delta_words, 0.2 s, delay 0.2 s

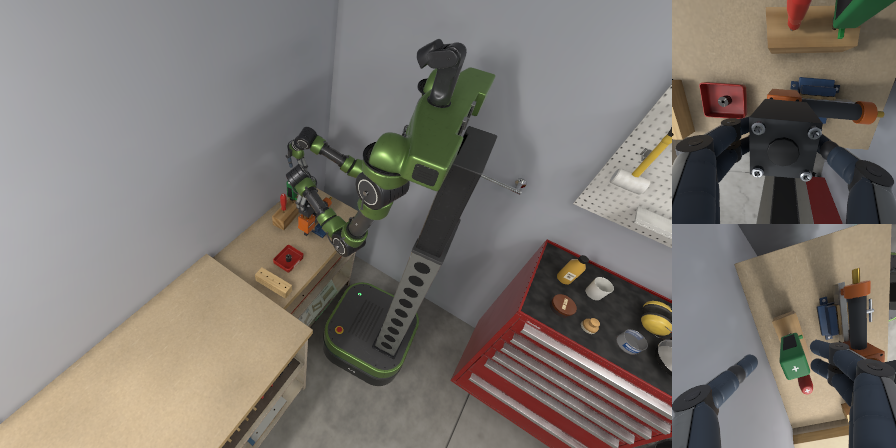R -101 1204 1377, 0 100 0, 71 0 -70, 57, tips 0 -38 145, 12 36 146, -12 37 147. L -35 1238 1175, 0 100 0, 58 0 81, 52, tips 0 35 145, 12 -35 147, -12 -35 146. Base. Camera 2218, 6 76 65, 100 -8 0

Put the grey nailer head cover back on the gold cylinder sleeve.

R right 0 open 1t500500500i500500500m500501500 L down 3 near 1 tipaway 0 close 15t500482496i500515497m500515497 B500500500
